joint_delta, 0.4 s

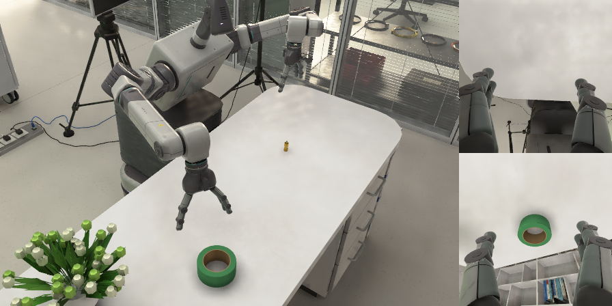R joints -4 130 10 54 -48 72 94, 743 -641 136, 23 -13 -96, 42 91 -2, 126, tips 0 -75 146, 12 74 147, -12 74 147. L joints 139 45 -85 103 -72 105 -29, 564 150 153, 0 0 -100, 0 -100 0, 126, tips 0 75 145, 12 -74 147, -12 -74 147. Torso joints 17. Camera 1286 -1289 1030, -45 64 -62, 81 59 2

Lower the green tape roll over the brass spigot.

R271562554248619477471500
